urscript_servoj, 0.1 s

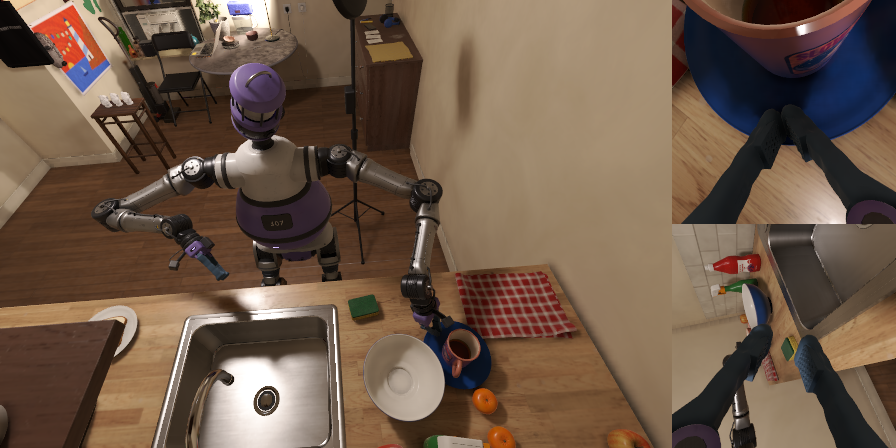R joints 63 69 -60 142 53 -44 -34, 432 -138 199, 63 64 -44, -51 -8 -85, 22. L joints 79 60 -86 80 58 -75 -103, 597 516 33, 29 36 -89, 78 -63 0, 0. Torso joints 264. Camera 925 241 1004, -63 -1 -78, 6 100 -6
servoj([1.0908, 1.2008, -1.0507, 2.4767, 0.9317, -0.7615, -0.6021]) # right
rq_move(198) # right
servoj([1.3798, 1.0396, -1.5082, 1.3995, 1.0198, -1.3177, -1.8027]) # left
rq_move(255) # left
set_torso([0.264])

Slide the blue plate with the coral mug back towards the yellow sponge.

servoj([1.3729, 1.0467, -1.5093, 1.4177, 1.0146, -1.3170, -1.7891]) # left
